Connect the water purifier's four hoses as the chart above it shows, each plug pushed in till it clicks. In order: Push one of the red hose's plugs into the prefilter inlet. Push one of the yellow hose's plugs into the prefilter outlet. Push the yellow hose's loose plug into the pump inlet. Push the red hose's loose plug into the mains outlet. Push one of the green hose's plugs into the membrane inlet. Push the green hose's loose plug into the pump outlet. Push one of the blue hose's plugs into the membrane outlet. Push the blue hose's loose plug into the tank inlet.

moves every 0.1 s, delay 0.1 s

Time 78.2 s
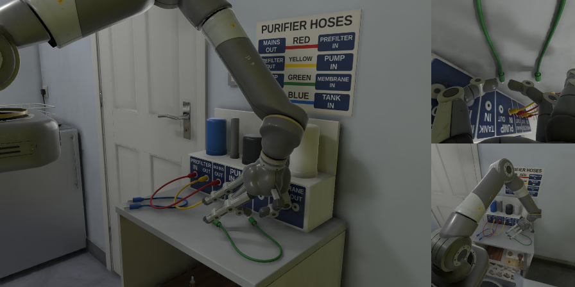C512 R525591449486590542401491487018t500478658i530625657m500519660r470624658e476454439

R500514500
R499509499
R500504499
hold
hold
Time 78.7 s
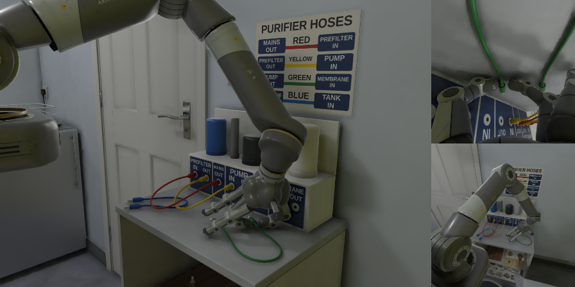C512 R525596450486590542401491486017t500479657i530625657m500519660r470624658e478457439

Rt500505501m500495500
hold
Rt500505501m500495500
Rt500503501m500495500
Rt500503501m500495500
Rm500495500
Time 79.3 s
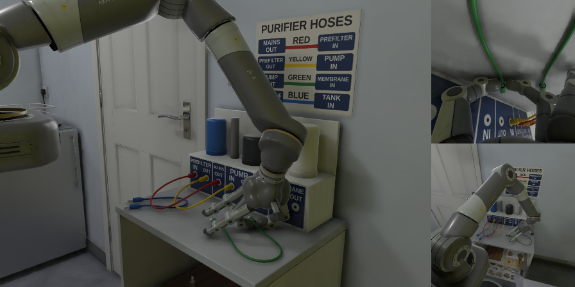C512 R525596449487590542401492487005t500484657i530625657m500513660r470624658e478457439

Rt500503501m500495500
Rt500499501m500499500
Rt500502499i500498502m500495497r500500499
Rt500505498i500493506m500491495r500496503
Rt500506496m500488493r500492506
